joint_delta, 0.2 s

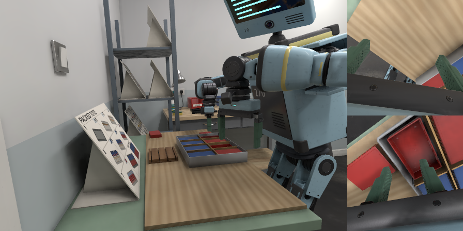R joints 90 41 -90 129 -104 90 -76, 331 -142 90, 0 0 -100, 27 96 0, 47. L joints 89 72 -73 124 -92 95 -96, 370 337 165, 0 -1 -100, 54 -84 1, 110. Torso joints 490. Base. Camera 610 909 344, -8 -98 -16, -99 9 -5

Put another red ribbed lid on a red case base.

R491521506509495501569502
